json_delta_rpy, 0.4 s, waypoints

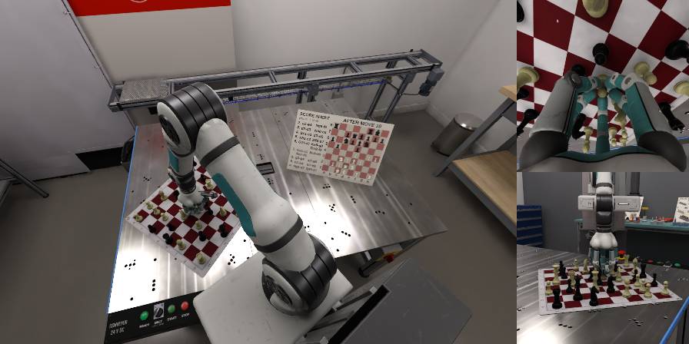R 550 77 43, 0 0 -100, 14 99 0, 21, tips 0 -19 146, 17 -6 146, 11 15 146, -11 15 146, -18 -6 146. Base. Camera 4 143 902, 50 -36 -78, -58 -81 0

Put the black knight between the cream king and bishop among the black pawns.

{"arm": {"position": {"x": 0.6, "y": 0.1, "z": 11.0}, "rotation": {"roll": 0.1, "pitch": 0.0, "yaw": 0.0}, "grip": 0.16, "thumb": {"thumb_x": 0.0, "thumb_y": -1.0, "thumb_z": 0.1}, "index": {"index_x": 3.0, "index_y": -1.0, "index_z": 0.6}, "middle": {"middle_x": 2.0, "middle_y": 2.3, "middle_z": 0.3}, "ring": {"ring_x": -1.0, "ring_y": 1.4, "ring_z": 0.2}, "little": {"little_x": -1.7, "little_y": 0.4, "little_z": 0.9}}}
